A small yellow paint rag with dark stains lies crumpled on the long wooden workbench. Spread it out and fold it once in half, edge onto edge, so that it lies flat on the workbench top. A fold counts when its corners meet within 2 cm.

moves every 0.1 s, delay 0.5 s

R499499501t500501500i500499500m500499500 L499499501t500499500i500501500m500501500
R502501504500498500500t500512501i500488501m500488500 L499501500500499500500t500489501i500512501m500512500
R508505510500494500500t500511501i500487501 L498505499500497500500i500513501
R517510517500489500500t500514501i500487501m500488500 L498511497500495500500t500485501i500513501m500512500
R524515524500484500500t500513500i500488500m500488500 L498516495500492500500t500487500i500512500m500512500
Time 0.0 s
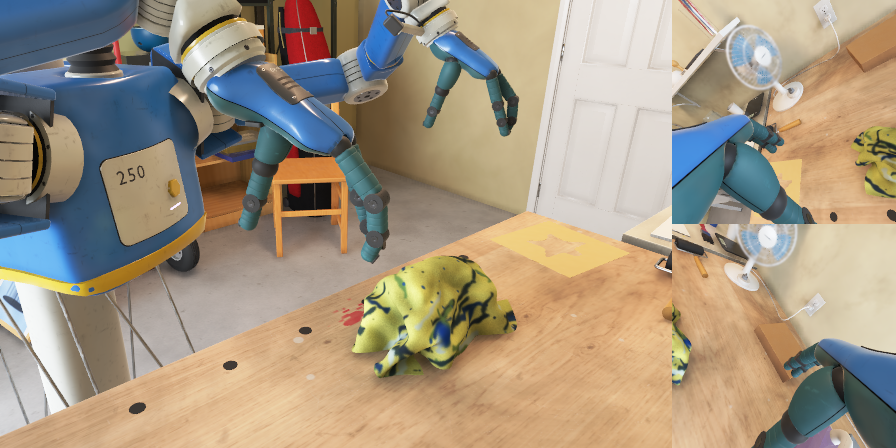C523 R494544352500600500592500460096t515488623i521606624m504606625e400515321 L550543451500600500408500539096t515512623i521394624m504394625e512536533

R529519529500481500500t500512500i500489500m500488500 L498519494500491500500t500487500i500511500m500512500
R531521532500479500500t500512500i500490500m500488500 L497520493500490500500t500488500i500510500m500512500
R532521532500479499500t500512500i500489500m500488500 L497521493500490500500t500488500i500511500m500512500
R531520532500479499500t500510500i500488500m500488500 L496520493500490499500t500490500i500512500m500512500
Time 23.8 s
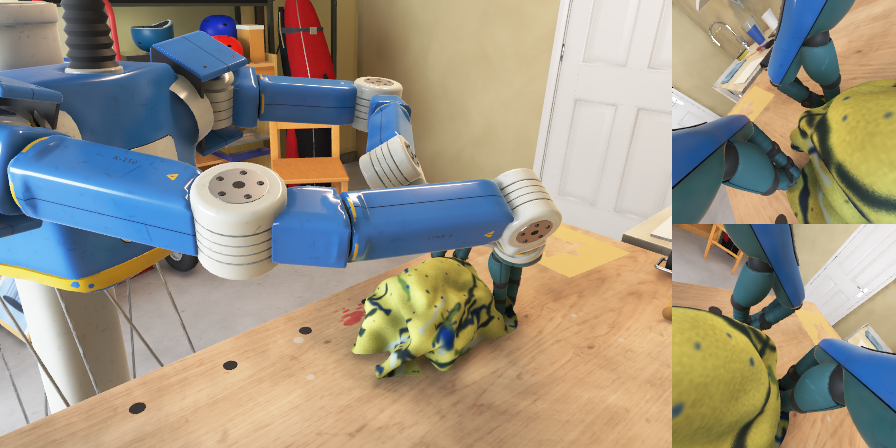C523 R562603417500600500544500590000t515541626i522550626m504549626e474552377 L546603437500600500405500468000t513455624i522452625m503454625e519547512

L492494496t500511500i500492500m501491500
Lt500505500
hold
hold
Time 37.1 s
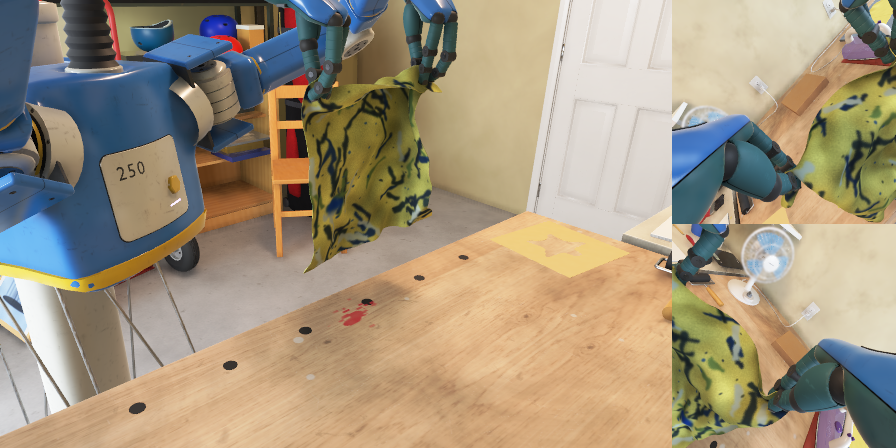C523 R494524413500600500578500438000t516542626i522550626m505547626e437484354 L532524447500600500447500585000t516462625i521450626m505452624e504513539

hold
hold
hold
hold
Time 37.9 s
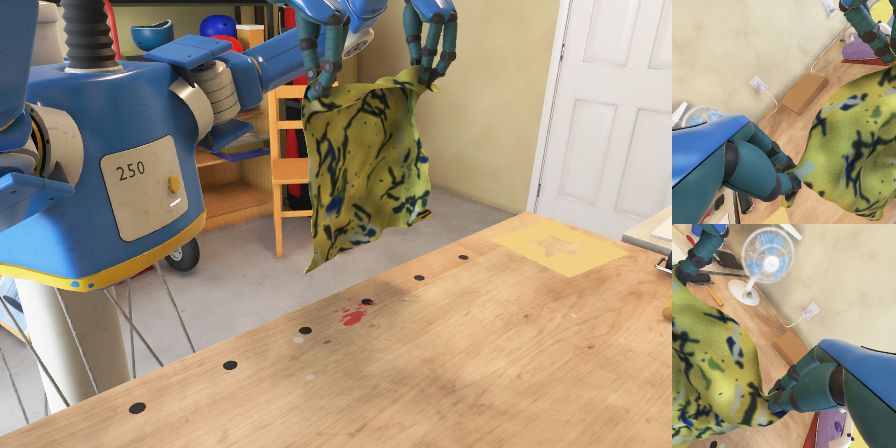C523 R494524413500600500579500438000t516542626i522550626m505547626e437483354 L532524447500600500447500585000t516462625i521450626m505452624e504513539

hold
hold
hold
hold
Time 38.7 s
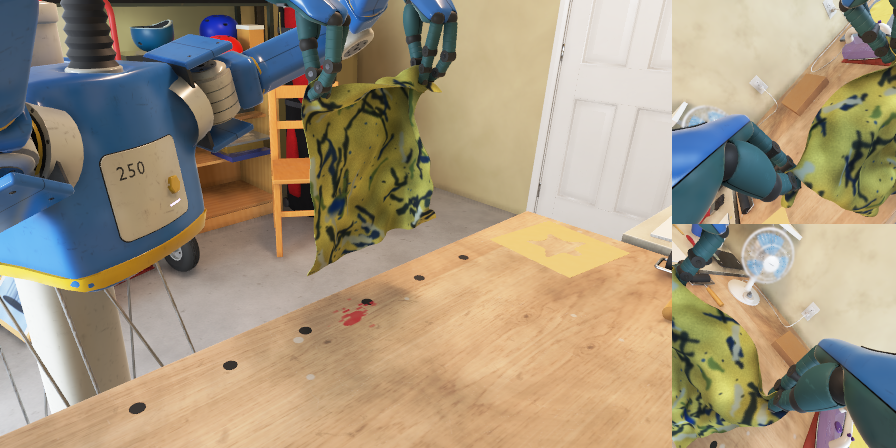C523 R494524413500600500579500438000t516542626i522550626m505547626e437483354 L532524447500600500447500585000t516462625i521450626m505452624e504513539

hold
hold
hold
hold
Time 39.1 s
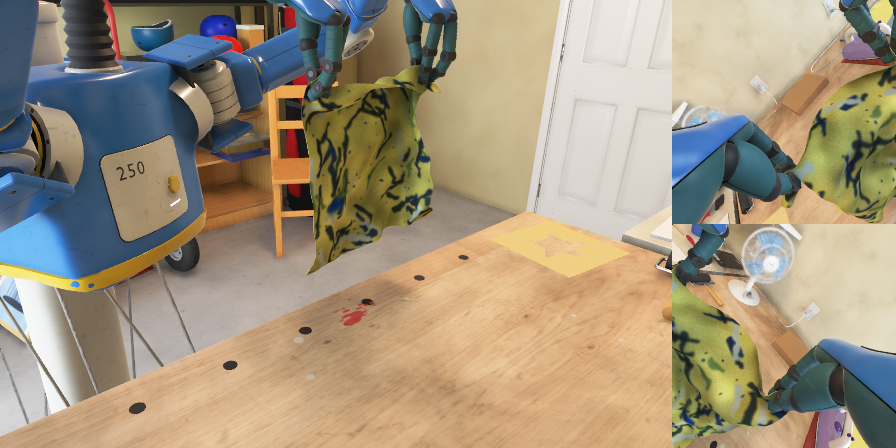C523 R494524413500600500579500438000t516542626i522550626m505547626e437483354 L532524447500600500447500585000t516462625i521450626m505452624e504513539

hold
hold
hold
hold
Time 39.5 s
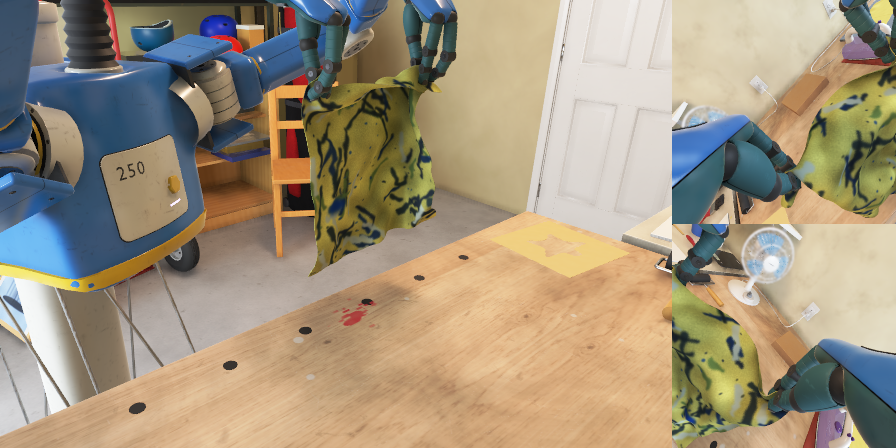C523 R494524413500600500579500438000t516542626i522550626m505547626e437483354 L532524447500600500447500585000t516462625i521450626m505452624e504513539

hold
hold
hold
hold
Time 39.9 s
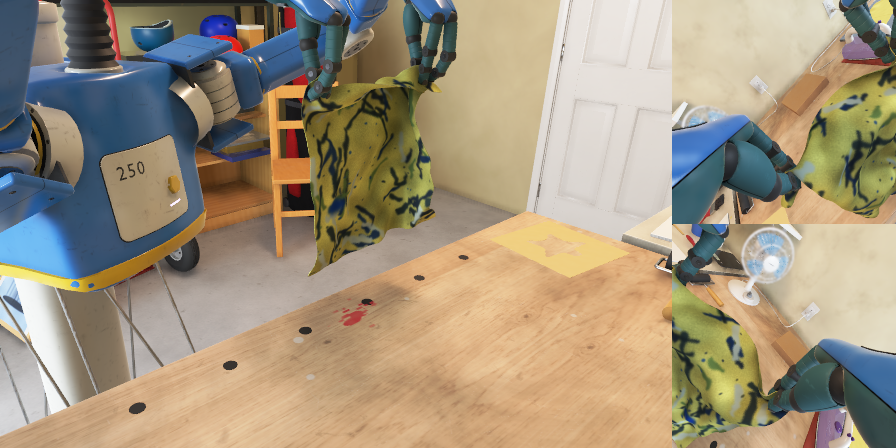C523 R494524413500600500579500438000t516542626i522550626m505547626e437483354 L532524447500600500447500585000t516462625i521450626m505452624e504513539

R504505493 L504504494
R510512485 L511512487
R518522475 L520522477
R524529470 L526529471
R526535468 L528534469
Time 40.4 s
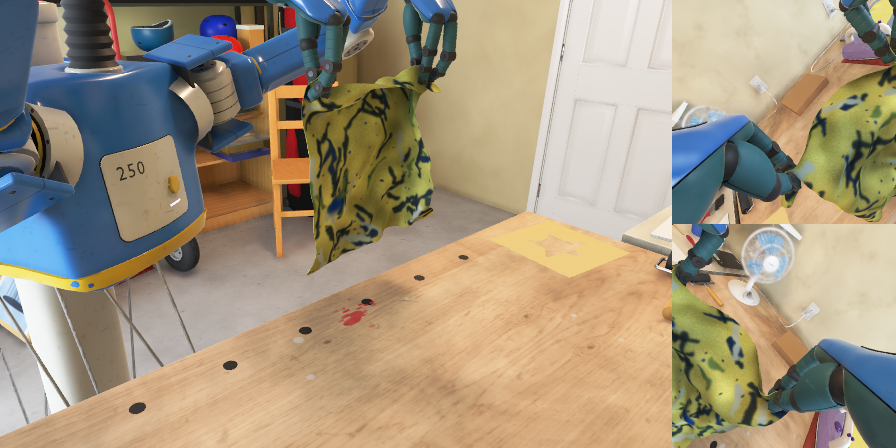C523 R494524413500600500579500438000t516542626i522550626m505547626e437483354 L532524447500600500447500585000t516462625i521450626m505452624e504513539

R525537469 L526537470
R523538471 L524538472
R523539472e503522486 L524539473500500499500
R523539473 L524538473
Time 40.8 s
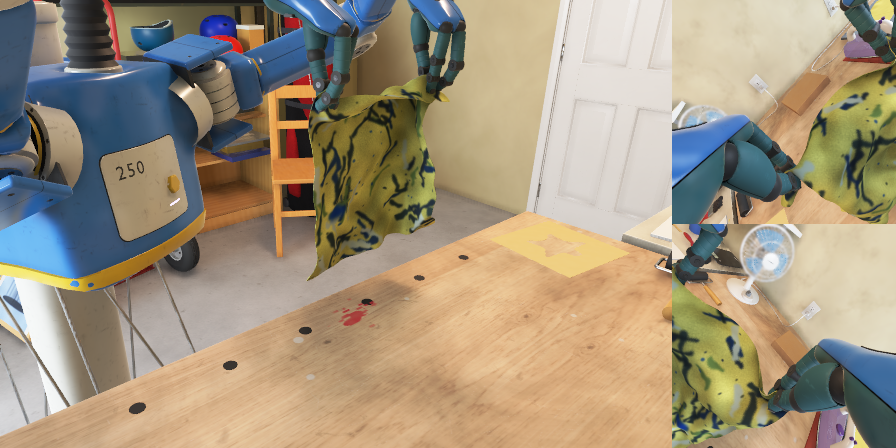C523 R498528409500600499579499438000t516542626i522550626m505547626e438487351 L536528443500600500447500585000t516462625i521450626m505452624e506515536

R524539472 L523538472e512517474
R523538473 L523538473e510517476
R522537473 L522537474e509516475
R522536474 L522537475
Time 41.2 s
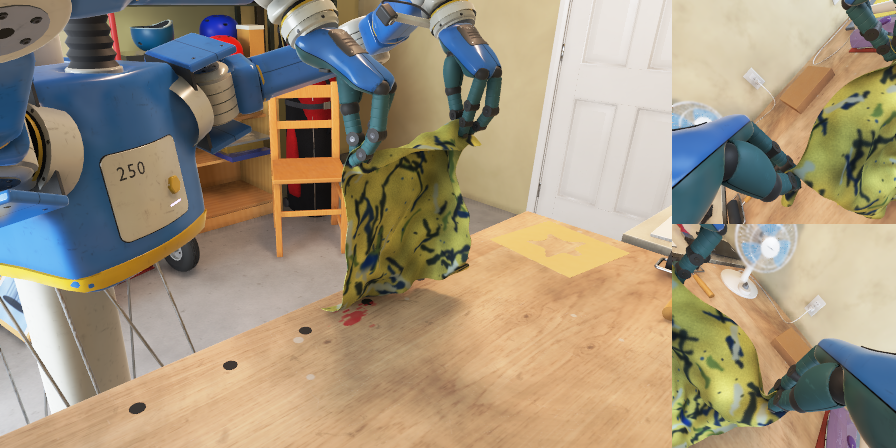C523 R508542397500600500579500438000t516542626i522550626m505547626e439496344 L546542431499600500447500585000t516462625i521450626m505452624e512521527

R521536475 L521536475
R522536476 L521536476
R521537475 L521536475
R521536476 L521536476
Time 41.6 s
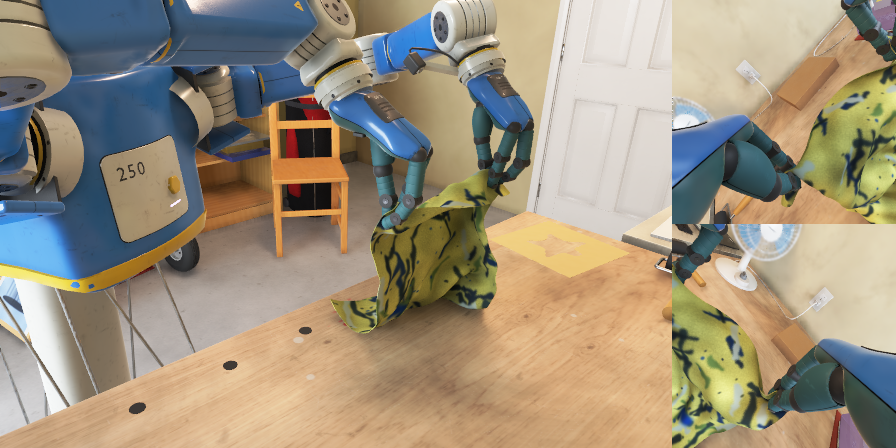C523 R517557387500600500579500438000t515542626i522550626m505547626e441504340 L556557421499600500447499585000t516462625i521450626m505452624e517527518

R521535475e508520499 L521536476
R521533476e508517501 L521533476
R520530477e509518502 L520530477
R519527479 L519527479
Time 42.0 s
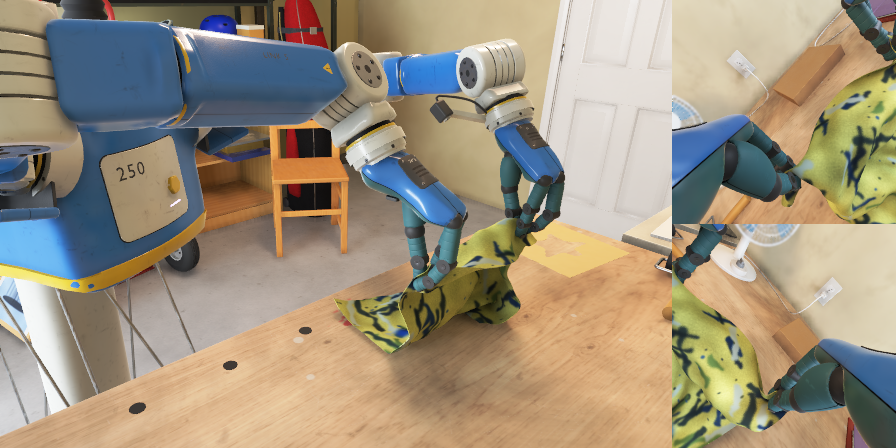C523 R525571377500600500579500438000t515542626i522550626m505547626e443512337 L564571411499600500447499585000t516462625i521450626m505452624e520534508

R518525479 L518525479
R518523480 L518523480
R517521480 L517521480
R514518483 L515517483
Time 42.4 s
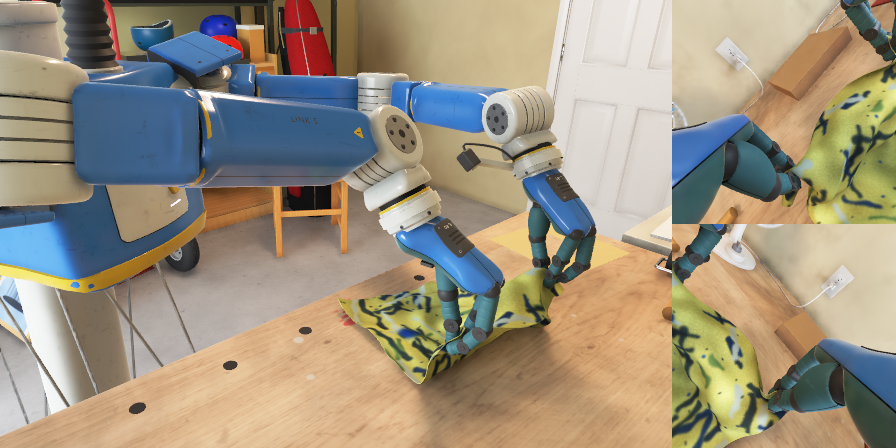C523 R534585367500600500579500438000t515542626i522550626m505547626e446520336 L573585402499600500447500585000t516462625i521450626m505452624e520542495

R511514486 L511513486
R506508493 L505507493
hold
hold
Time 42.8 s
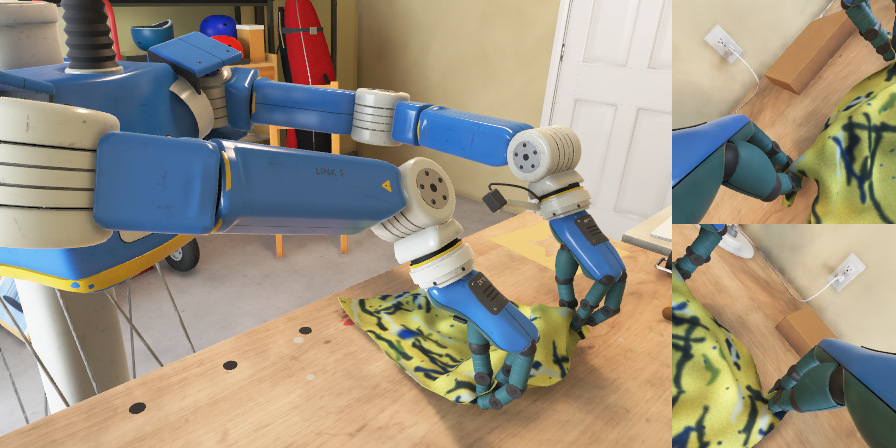C523 R541595359500600500579500438000t515542626i522550626m505547626e448527337 L580596394499600500447500585000t516462625i521450626m505452624e518547481

hold
R499498501
hold
hold
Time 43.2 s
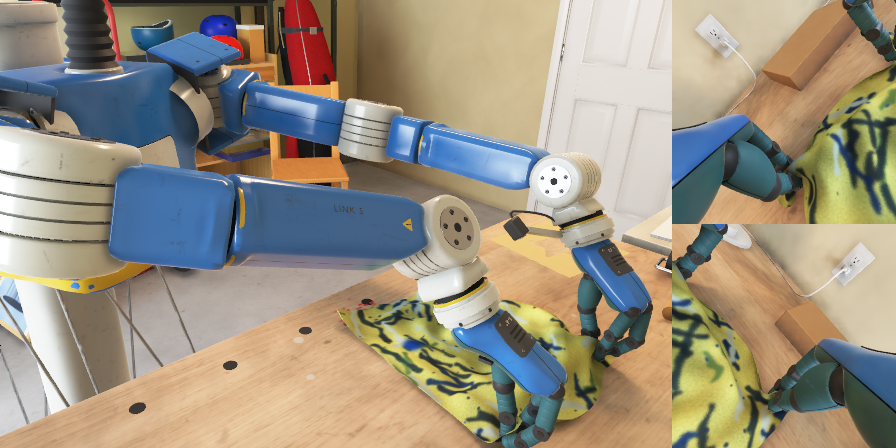C523 R546602353500600500579500438000t515542626i522550626m505547626e451531338 L585602388500600500447500585000t516462625i521450626m505452624e513548465

R500499501
hold
hold
R499498501
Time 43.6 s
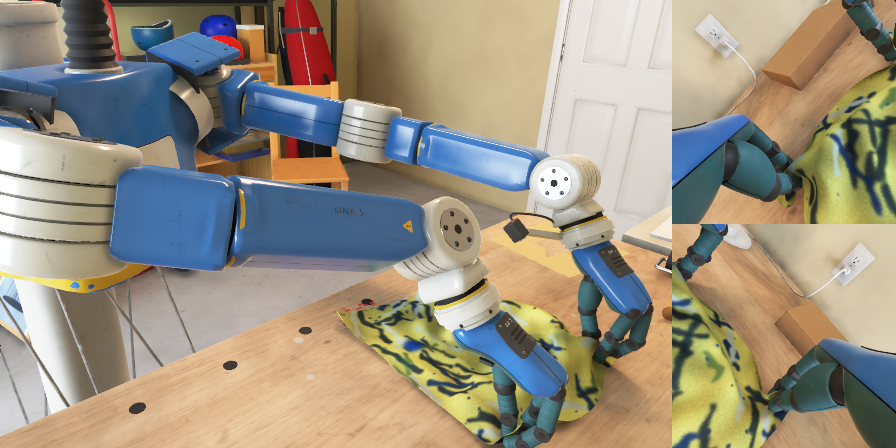C523 R546602354500600500579500438000t515542626i522550626m505547626e451531338 L585602388500600500447500585000t516462625i521450626m505452624e513548465

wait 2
R497489506500499500500 L495490507
R495480511500498500500 L492480513500498500500
R493467517500497500500e498482501 L488469522500497500500
R492460521500496500500e496478501 L484462527500496500500e514482549
R490456523500495500500e496476502 L482458530500495500500
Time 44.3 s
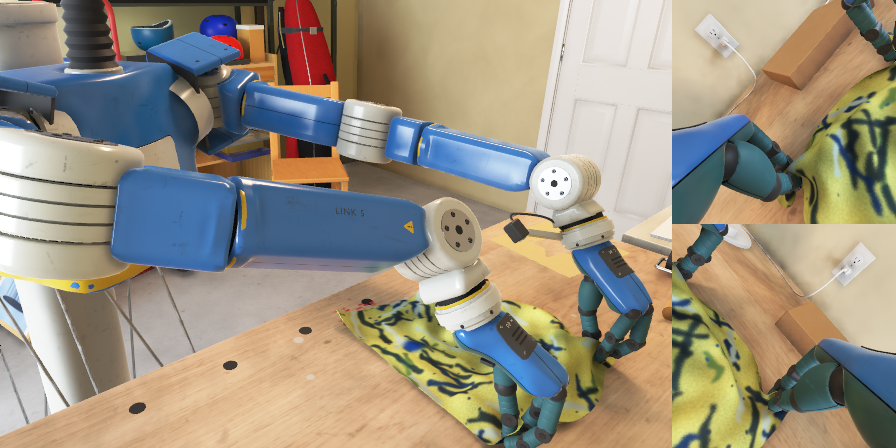C523 R546602354500600500579500438000t515542626i522550626m505547626e451531338 L585602388500600500447500585000t516462625i521450626m505452624e513548465

R489456525500495500500 L481457531500495501500
R488456526500494500500 L480457532500494501500
R489455527500494500500 L479456534500494501500
R488454529500494501500 L478455536500494500500
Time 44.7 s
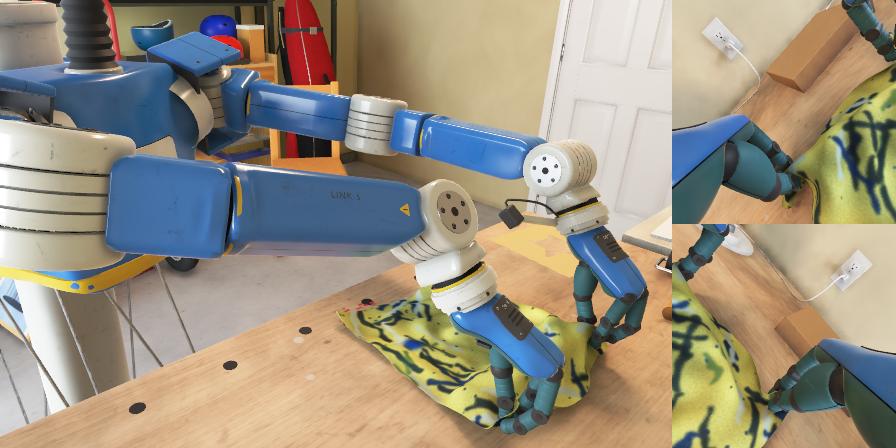C523 R545596356500600500580500440000t515542626i522550626m505547626e450528338 L583596391500600500445500584000t516462625i521450626m505452624e517547475

R487454531500494501500e498477507 L477456538500494500500e494476540
R486454532500493501500e498477508 L477456539500493501500
R486454531500493500500e498478509 L477456539500493501500
R486455532500493500500e499480510 L476456539500493501500
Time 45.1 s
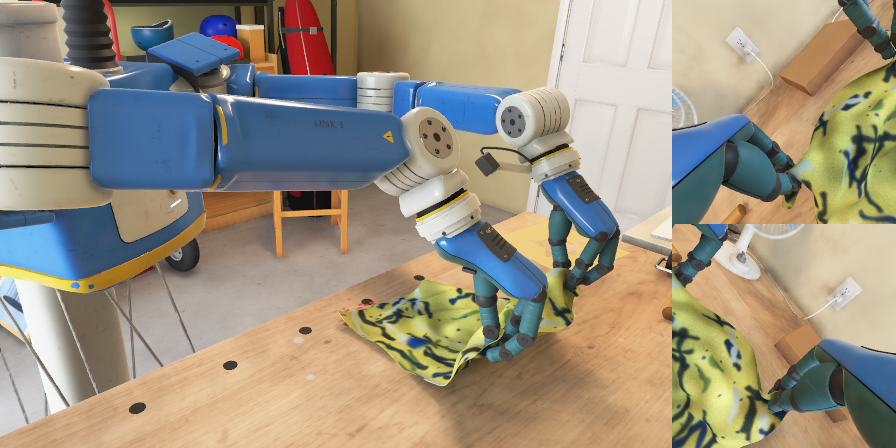C523 R542580366501600500584500445000t515542626i522550626m505547626e447519338 L577581403500600500440500580000t516462625i521450626m505452624e520539494

R486458532500493500500e500481511 L476459539500493501500
R486462534500492500500 L475463541500493501500
R485466536500492500500 L474467542500493500500
R485470537500492500500 L472472543500492500500
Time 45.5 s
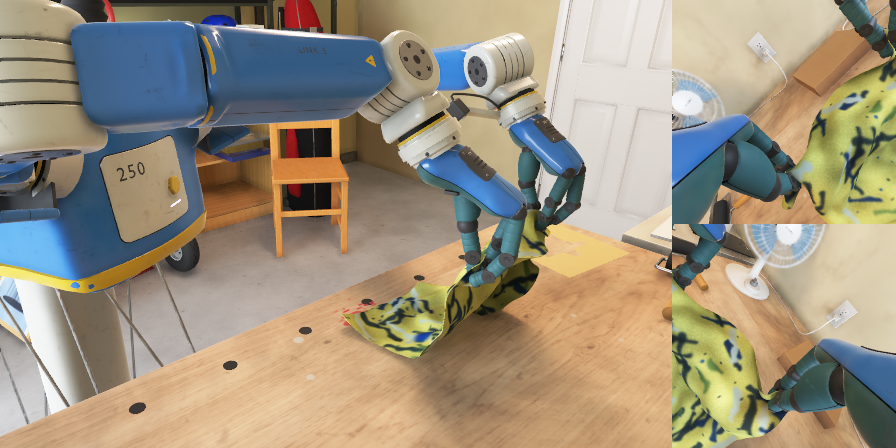C523 R538564377500600500588500453000t515542626i522550626m505547626e446511340 L569566416501600500434500575000t515462625i521450626m505452624e519530510

R485473538500492500500 L472475544500492500500
R485476538500492500500 L471478544501492501500
R484478539501492501500 L471479545501492501500
R484478537501492501500 L472480543500492501500
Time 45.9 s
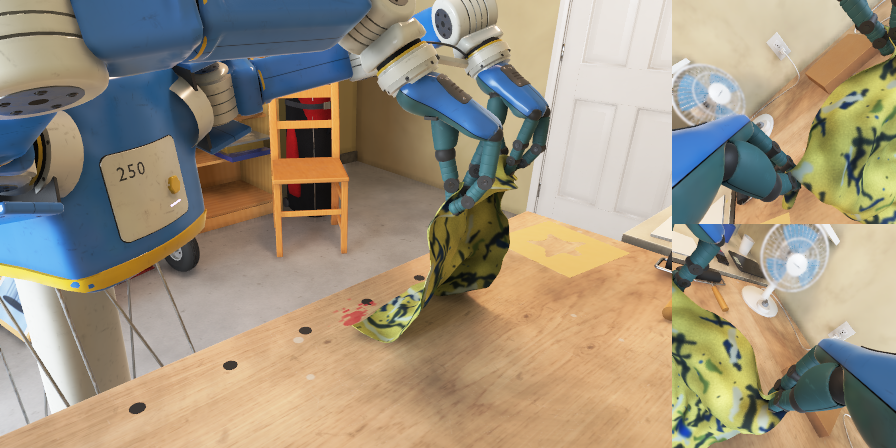C523 R533548389500600500592500461000t515542626i522550626m505548626e445503344 L561551431500600500427501568000t515462625i521450626m505452624e514522524

R485480535500492500500e504487516 L474482540500492501500
R488482528500493500500 L478485532500494501500
R491488520500495500500 L483488523501496500500
R495493509 L491493512501498500500
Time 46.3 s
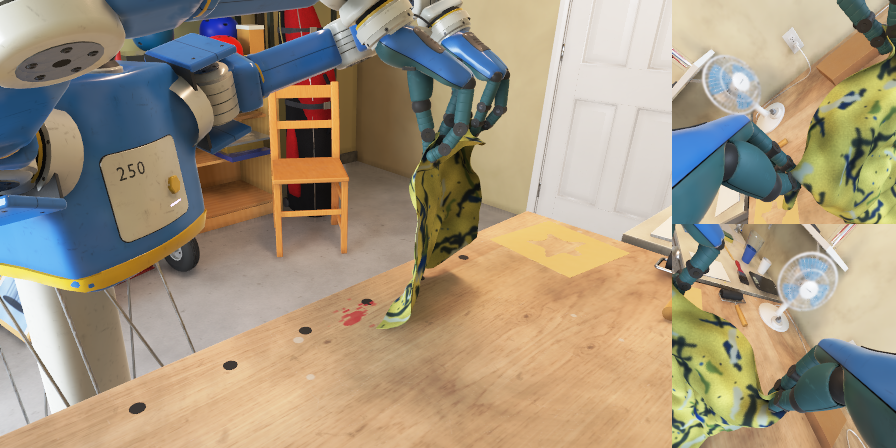C523 R528538403500600500596500471000t515542626i522550626m505548626e447498349 L551542448501600500420501560000t515462625i521450626m505452624e505518539

hold
hold
R499499499
hold
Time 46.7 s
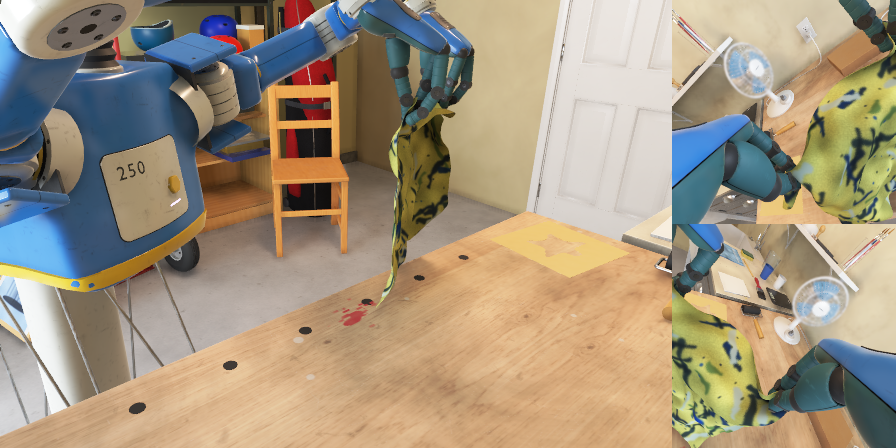C523 R523531417500600500598500481000t515542626i522550626m504548626e448494354 L542536464500600499415501552000t515462625i522450626m505452624e495515551

hold
hold
R498498499 L497498500
hold
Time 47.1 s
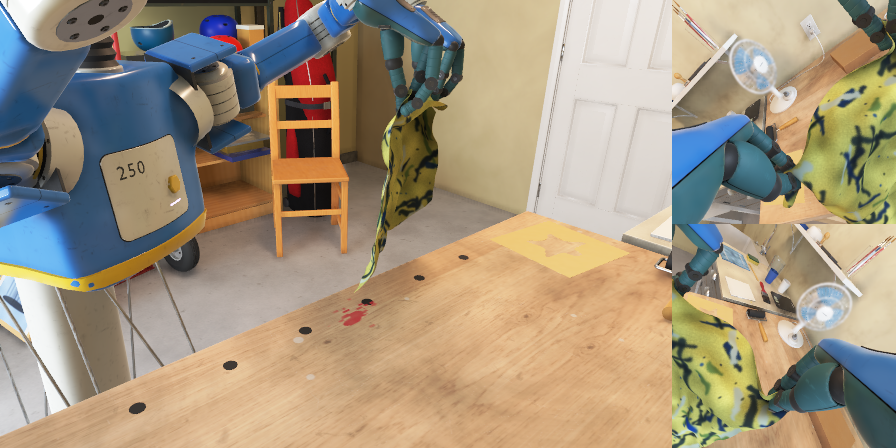C523 R522529419500600500598500482000t515542626i522550626m504548626e449493356 L540535467500600500414500550000t515462625i522450626m505452624e492514554

hold
hold
hold
hold
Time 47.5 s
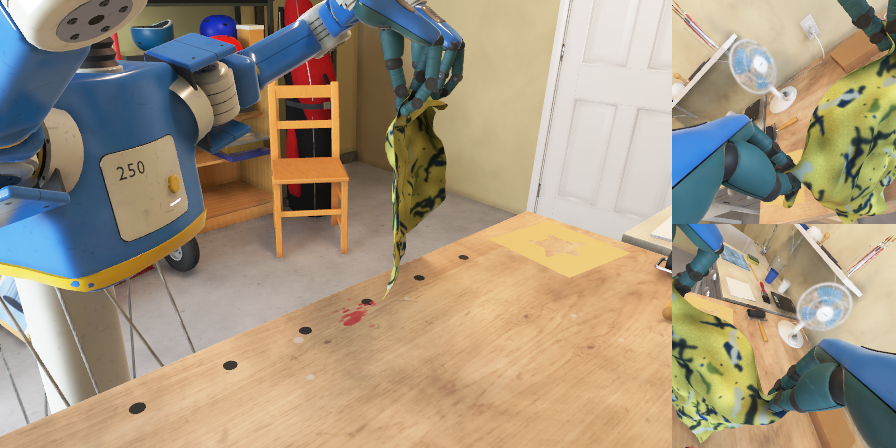C523 R522529419500600500598500482000t515542626i522550626m504548626e449493356 L540535467500600500414500550000t515462625i522450626m505452624e492514553

R498499499
hold
hold
hold
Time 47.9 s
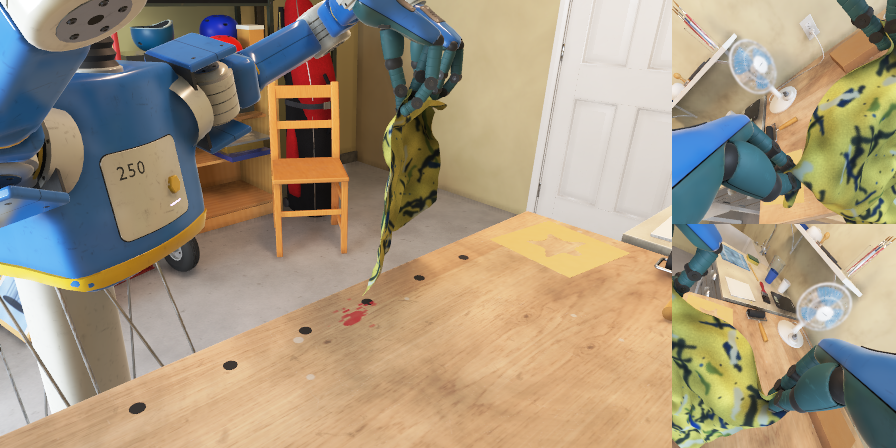C523 R522529419500600500598500482000t515542626i522550626m504548626e449493356 L539534467500600500414500550000t515462625i522450626m505452624e492514554

hold
hold
hold
hold
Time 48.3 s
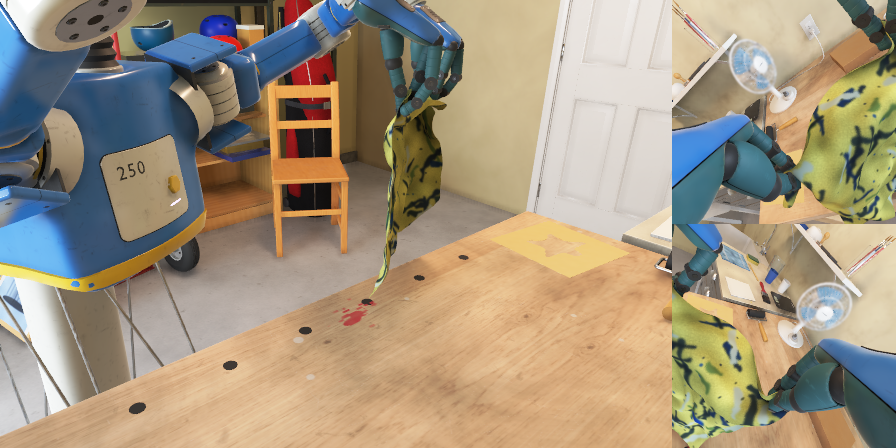C523 R522529419500600500598500482000t515542626i522550626m504548626e449493355 L539534467500600500414500550000t515462625i522450626m505452624e492514554

hold
hold
hold
hold
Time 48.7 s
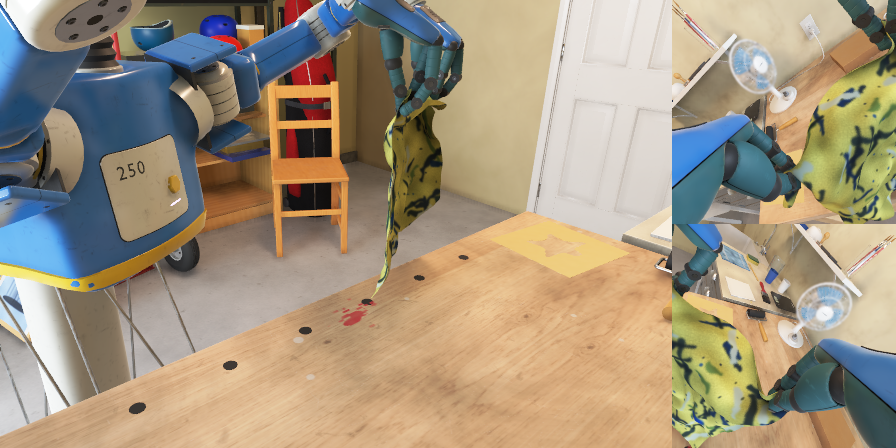C523 R522529419500600500598500482000t515542626i522550626m504548626e449493355 L539534467500600500414500550000t515462625i522450626m505452624e492514554

hold
hold
hold
hold
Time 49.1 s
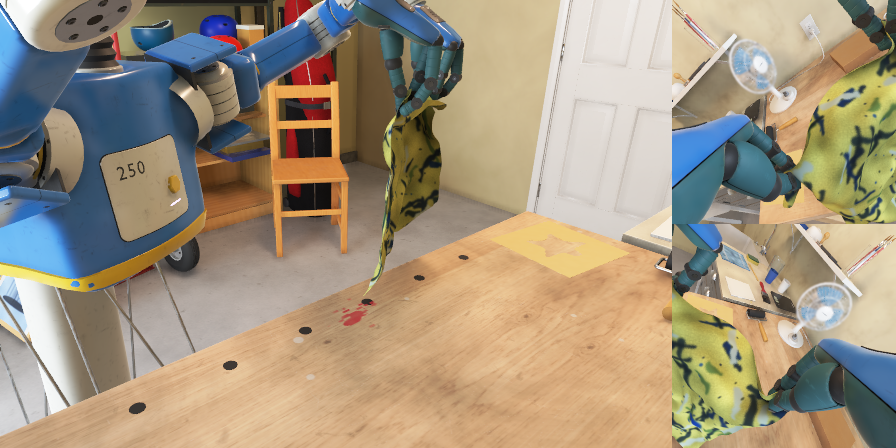C523 R522529419500600500598500482000t515542626i522550626m504548626e449493355 L539534467500600500414500550000t515462625i522450626m505452624e492514554

hold
hold
hold
hold
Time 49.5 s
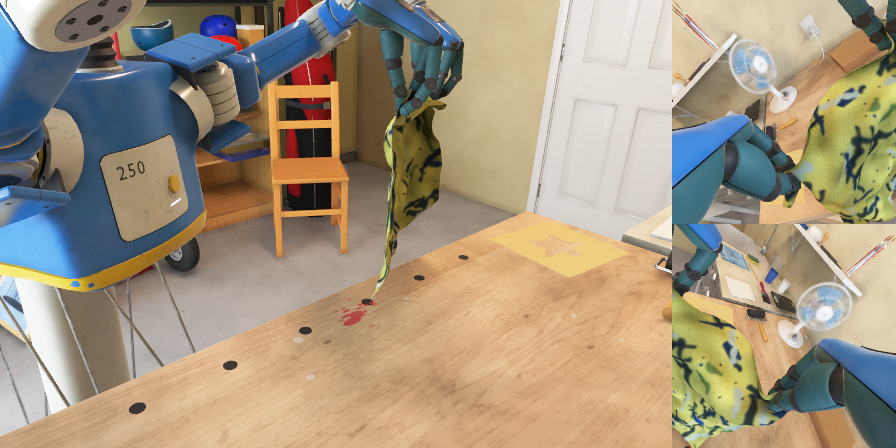C523 R522529419500600500598500482000t515542626i522550626m504548626e449493355 L539534467500600500414500550000t515462625i522450626m505452624e492514554

hold
hold
hold
R489499496500503500500 L495498493500503500500
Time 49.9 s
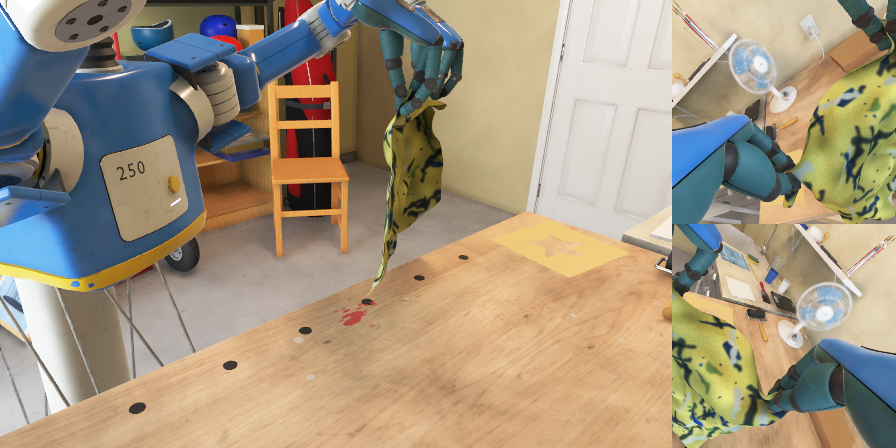C523 R522529419500600500598500482000t515542626i522550626m504548626e449493355 L539534467500600500414500550000t515462625i522450626m505452624e492514554

R479499491500507500500 L491499485500507500500
R467500485500512499500 L486500476500512500500
R462501480500515499500 L485501470500515500500e513500487
R466505475500516500500 L491504464500516500500e518501481
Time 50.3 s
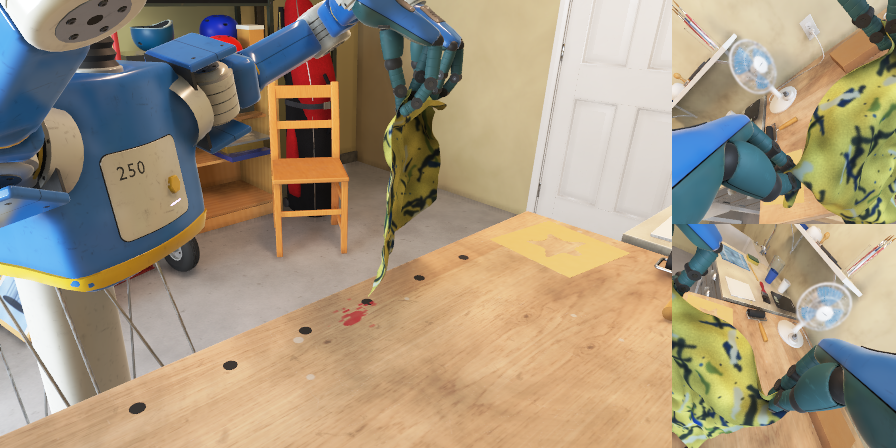C523 R522529419500600500598500482000t515542626i522550626m504548626e449493355 L539534467500600500414500550000t515462625i522450626m505452624e492514554

R476510471500515501500 L501509459500515500500
R491516469500513501500 L512515458500513500500
R503521469500511501500 L520519459500511500500
R512525470500509501500e498511489 L524522463500508500500
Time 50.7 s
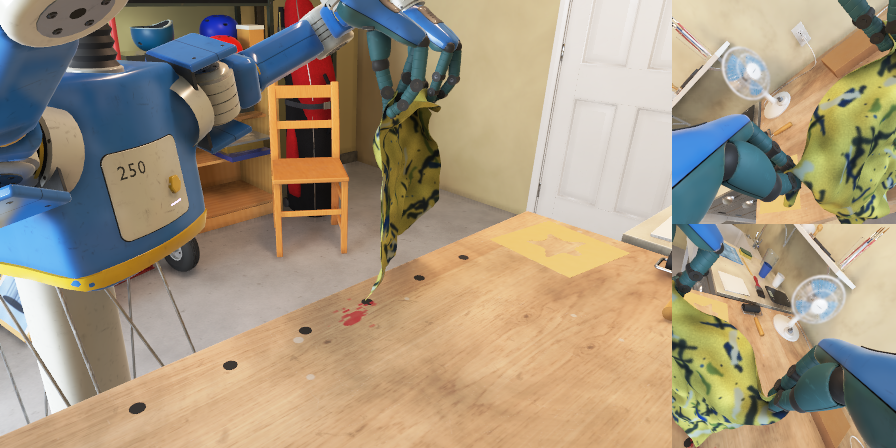C523 R516530417500600500597500475000t515542626i522550626m504548626e445492353 L537535463500600500418500557000t515462625i522450626m505452624e494514552

R515527471500507500500e500512490 L525524464499507500500
R518529472500506500500 L526525466499505499500
R519531472499505499500 L526527467499505499500
R521532472499504500500 L526528468500504499500
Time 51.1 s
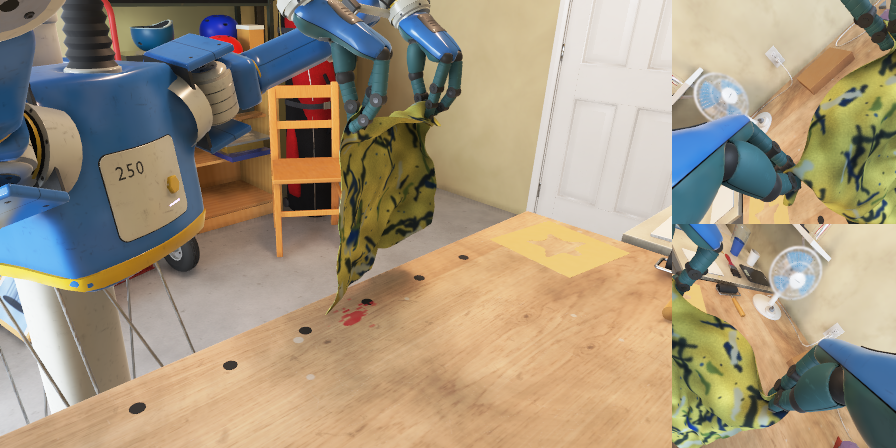C523 R506533407501600500590500456000t515542626i522550626m505547626e438491347 L536538448500600500431500572000t515462625i521450626m505452624e502515543

R521533473500503500500 L526530468500504500500
R521534473500503500500 L525530469500503500500
R520534474500503499500 L524531471500503500500
R520535474 L523532473
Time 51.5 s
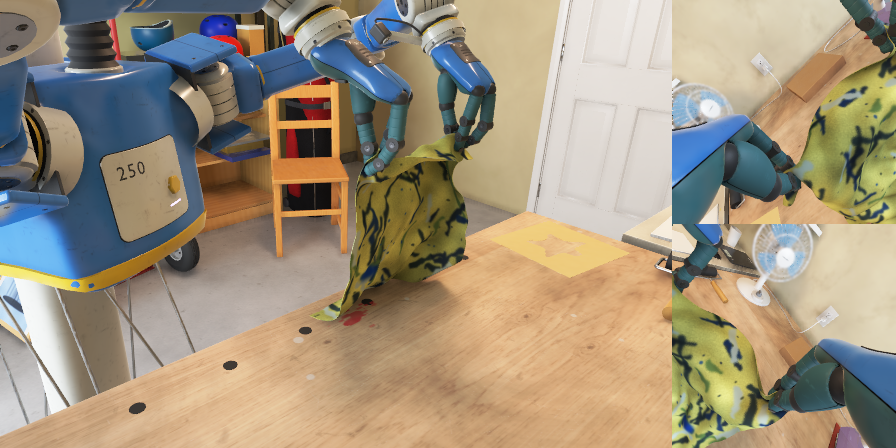C523 R512544396500600500585501448000t515542626i522550626m505547626e438496343 L546547435500600500438500578000t515462625i521450626m505452624e511521531

R519535476500502499500e507519496 L522534474499502499500e508516471
R519536476e507519497 L521534474
R519536477500502499500e508519498 L521533474499501499500
R519536477 L520533475500501499500
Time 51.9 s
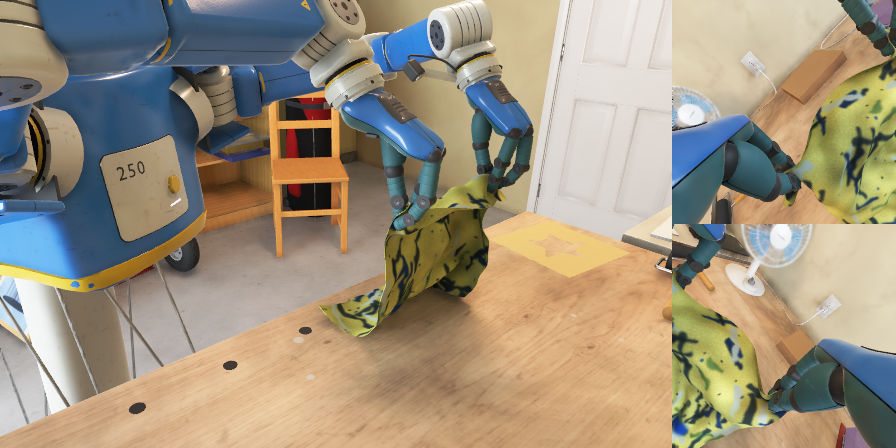C523 R520556386499600500583501444000t515542626i522550626m505547626e440503339 L556559422499600500442499582000t515462625i521449626m505452624e516527519

R519535476500502499500 L521533475500502499500
R518533476 L520532475
R517531477500502500500 L519530476
R516529479 L518527477500501499500
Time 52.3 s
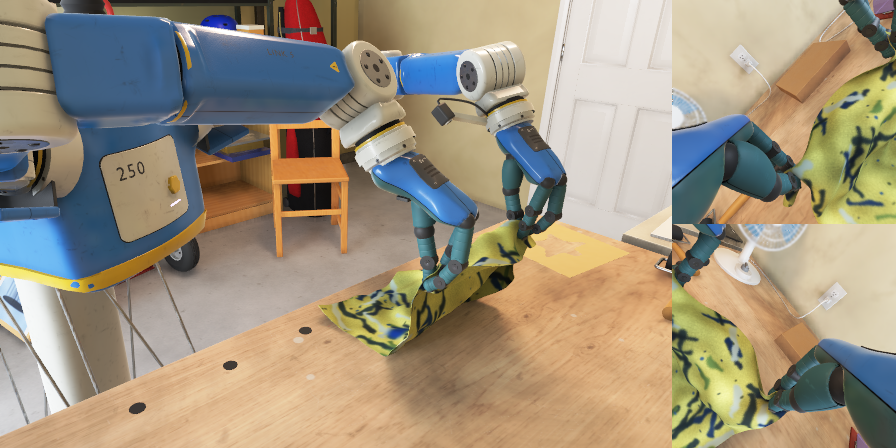C523 R528570376499600500581500441000t515542626i522550626m505547626e443511337 L565572412499600500444500583000t515462625i521449626m505452624e519533508

R516526481 L517524479
R515524481500501499500e509516504 L516522479499502499500
R514522481e509513505 L515521480
R512519484e507513504 L513518482
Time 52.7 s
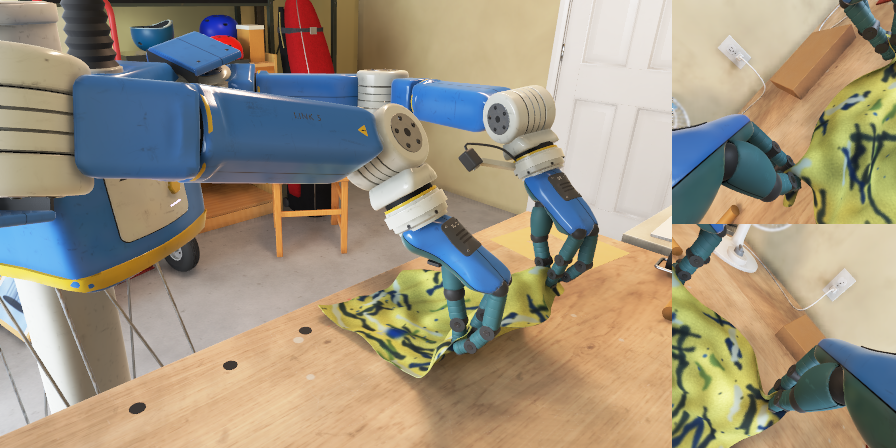C523 R535584367500600500580500440000t515542626i522550626m505547626e446519337 L573585402499600500446499584000t516462625i521449626m505452624e520540495

R509514487499501499500 L510514486
R505508493 L505507493500500500500
L501502498
hold
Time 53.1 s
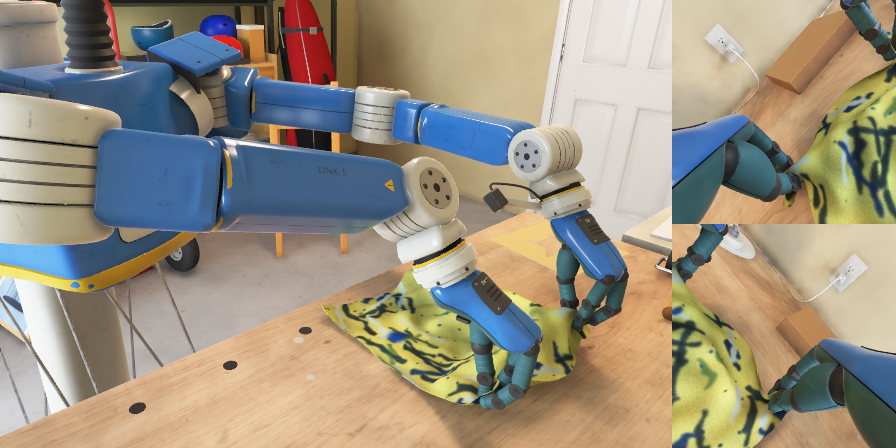C523 R542595359499600500579501439000t515542626i522550626m505547626e449526337 L580595394500600500447500585000t516462625i521449626m505452624e518546480

L497498502500500499500
hold
hold
hold
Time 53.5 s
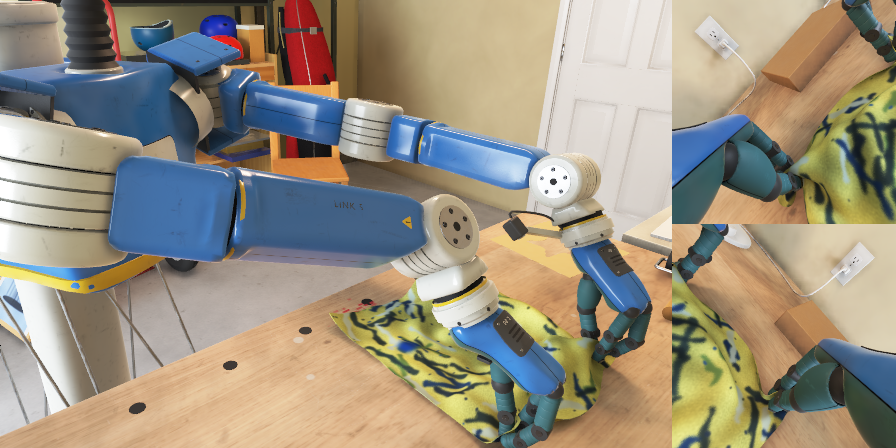C523 R546602354500600500578500438000t515542626i522550626m505547626e451530338 L585602387500600500448500585000t516462625i521449626m505452624e513548465

R499498500
L498498502
R500498501 L498498503
L497498503
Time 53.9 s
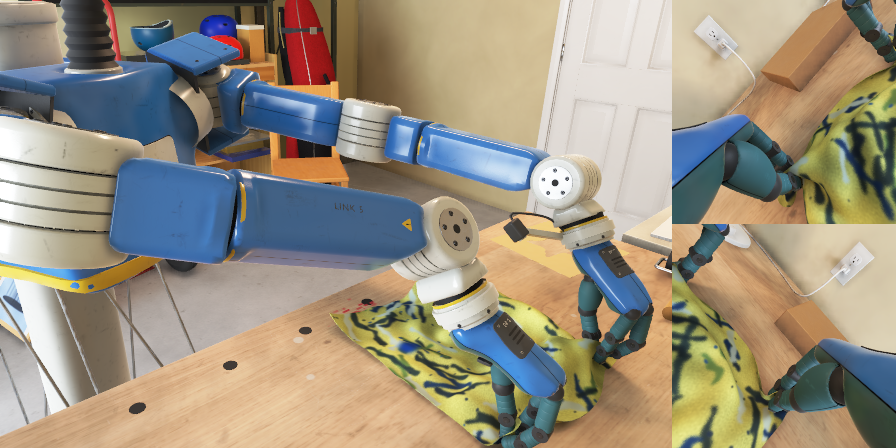C523 R546602354500600500578500438000t515542626i522550626m505547626e451530338 L585602387500600500448500585000t516462625i521449626m505452624e512548464

hold
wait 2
Rt504537482 L498502503t504466484i497522489m500507496
Rt502523490i497486493m500497496 L498506503t502478490i498510495m500498499
Rt500498498i500505499m499512500 Lt500503498i500491500m500487501
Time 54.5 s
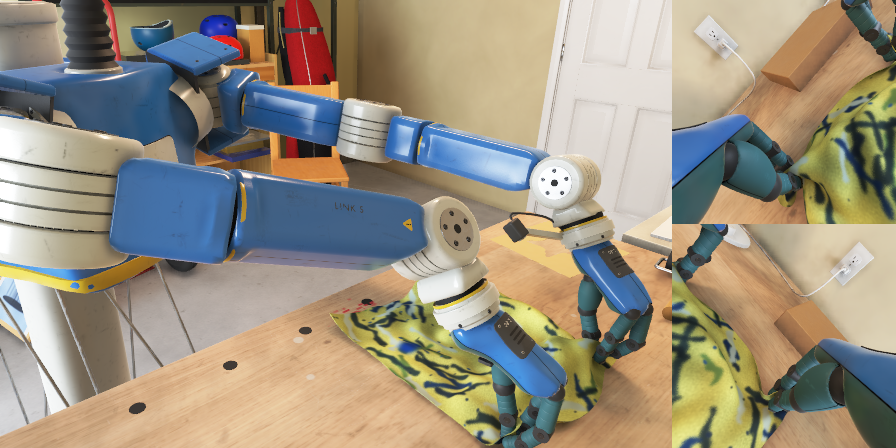C523 R546602354500600500578500438000t515542626i522550626m505547626e451530338 L585602388500600500448500585000t516462625i521449626m505452624e513548465

Rt500484499i500519500m500521500 L497502502t500521500i500476500m500476502
Rt500479498i499520500m500519500 Lt500525500i500477499m500478501
Rt501480500i499518500m500515500 Li500476499m500484501
Rt500490500i499507500m500507500 Lt500509500i500483498m500491500
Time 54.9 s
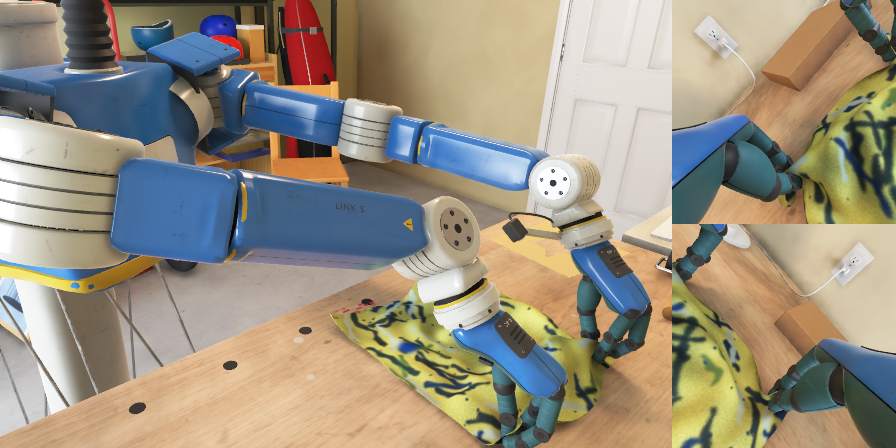C523 R546602354500600500578499438000t515542626i522550626m505547626e451530338 L585602388500600500448500585000t516462625i522449626m504452624e513548465

Rt500497500m500503500 Lt500502500i500488498
Li500495499m500496500
Rt500501500i500499500 Li500504501
Li500507502m500497501
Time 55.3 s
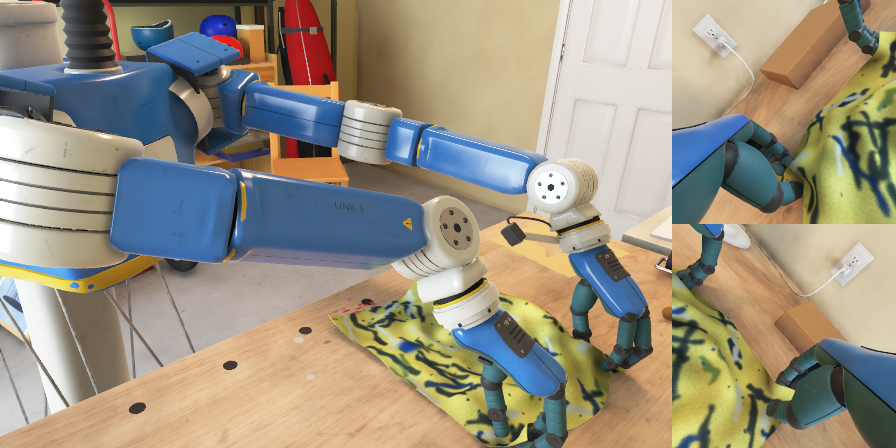C523 R546601354500600500578499438019t515531624i522565626m504565626e451530338 L585603388500600500448500585029t515476624i521432626m504432625e513549466

R500499501 Lt500499501i500502502m500498501
Lt500494500i500502501m500501501
Lt501490499i500504500m500503500
Lt501490498i500506499m500504499
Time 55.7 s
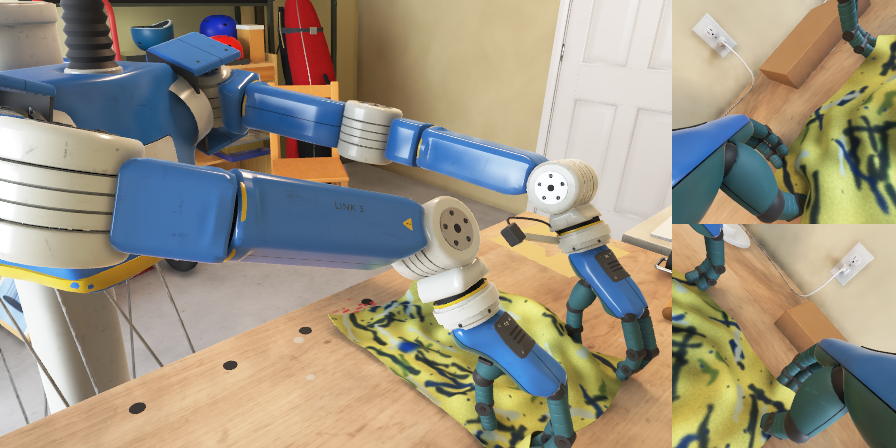C523 R546602354500600500578499438035t515522624i521572626m504572625e451530339 L585603388500600500448500585049t515484624i521415623m504424625e513549466

Lt500494499
Lt500499500i500502500m500503500
Lt500501501
Lt500502501
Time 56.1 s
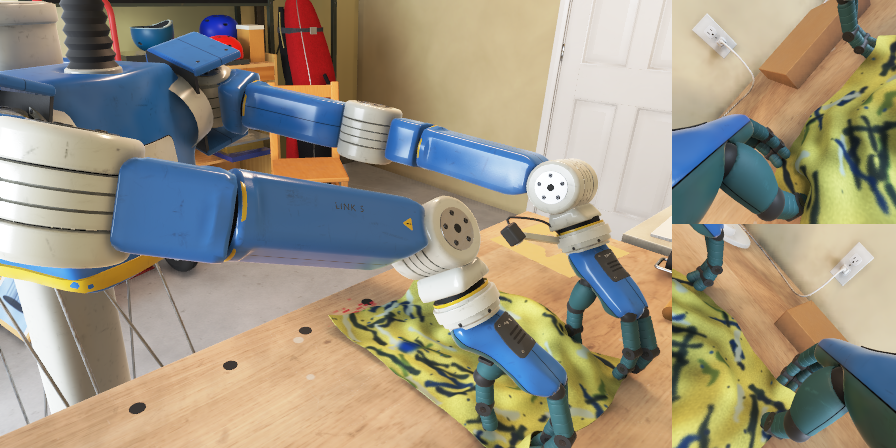C523 R546602354500600500578499438034t515522624i521571626m504572625e451530339 L585603388500600500448500585046t515483625i521420626m504422625e513549466

hold
Lm500501500
R499496500 L498497502
R499486501 L498487502
R499475501 L498475502t500501500
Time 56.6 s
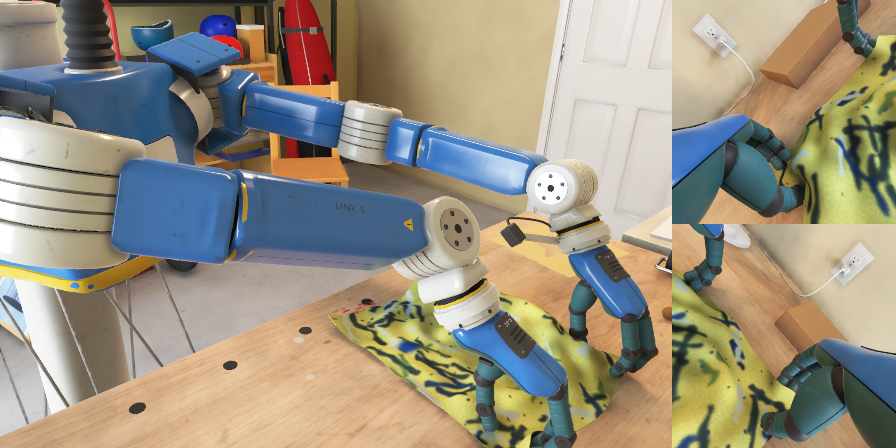C523 R546602354500600500578499438034t515522624i521571626m504572625e451530339 L585603388500600500448500585034t516475624i521424625m504427625e513549466

R498465502 L498461502t500505500i500502500m500498500
R493462505 L495455507t500508500i500498500m500494500
R485463511e491480497 L490456516
R478469517e489479496 L484464524e514484545
R477477519 L483475526
R481485516 L485485521
